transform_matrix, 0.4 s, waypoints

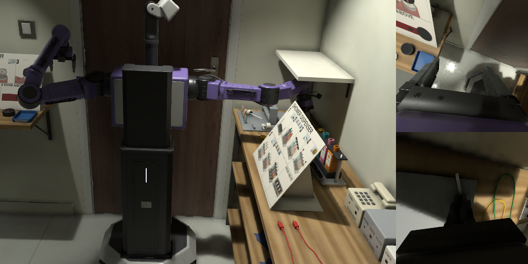R 186 -791 34, -35 -21 -91, -87 -28 40, 4. L 257 449 252, 41 14 -90, 19 -98 -7, 94. Base. Camera -1715 -136 828, 91 -5 -41, -3 -100 5
right matrix: 0.346 -0.869 -0.353 0.186 -0.934 -0.285 -0.215 -0.791 0.086 0.404 -0.911 0.034; gripper: 0.004
left matrix: 0.890 0.195 0.412 0.257 0.148 -0.979 0.143 0.449 0.431 -0.066 -0.900 0.252; gripper: 0.094
base: 0.000 0.000 0.000

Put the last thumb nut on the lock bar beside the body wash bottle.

right gripper: 0.021
left matrix: 0.890 0.195 0.412 0.257 0.148 -0.979 0.142 0.449 0.431 -0.066 -0.900 0.252
